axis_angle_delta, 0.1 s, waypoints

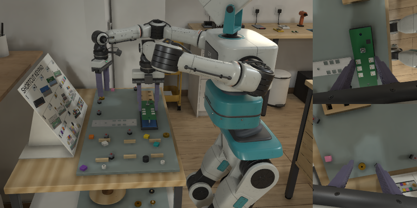R 588 -254 59, -1 1 -100, 33 94 0, 66. L 387 -31 72, 0 1 -100, -100 0 0, 57. Base. Camera 460 1183 653, -8 -90 -42, -100 8 1

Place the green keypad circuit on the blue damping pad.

right position: 1.2 -1.1 -1.4; rotation: -0.17 -0.14 0.98 4.6
left position: -0.1 -0.2 -0.3; rotation: -0.97 0.22 0.08 0.4; gripper: 5.1
base: 0.0 0.0 0.0
